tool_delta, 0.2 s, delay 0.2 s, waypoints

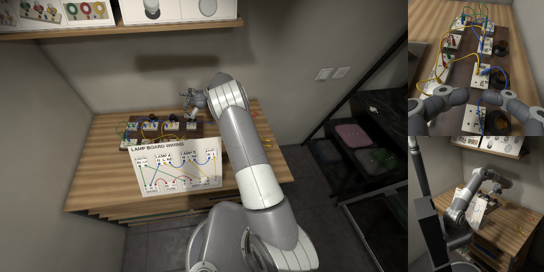R -113 701 661, -74 67 -8, -13 -2 99, 18, tips 0 -22 158, 30 125 157, 0 19 160, -30 124 157. Base. Head 16 55. Camera 876, 0 82 57, 100 0 0

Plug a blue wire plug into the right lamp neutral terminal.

R450484403499453499501t500499501i500500500m500500500r500500500 B500500501 E500500
